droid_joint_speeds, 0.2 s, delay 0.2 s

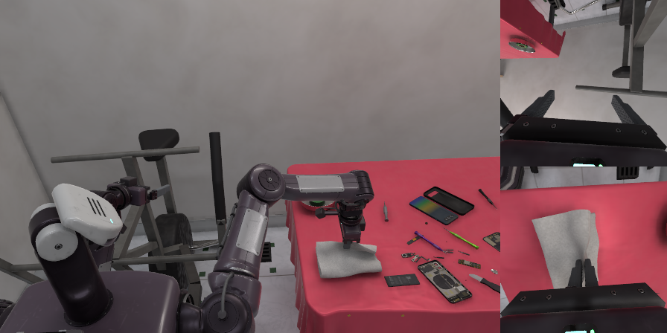R joints 113 11 118 72 64 22 -84, 525 -551 67, 17 0 -99, 99 -2 17, 5. L joints 27 -9 -19 125 6 -85 -4, 576 40 302, 87 -32 -37, 34 94 0, 110. Torso joints 525. Camera -370 -326 940, 85 5 -53, 1 -100 -9

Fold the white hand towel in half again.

[-0.14, 0.08, 0.09, -0.19, -0.05, 0.00, 0.07, 1.00, 0.00, 0.00, 0.00, 0.00, 0.00, 0.00, 0.00, 0.00, 0.000]
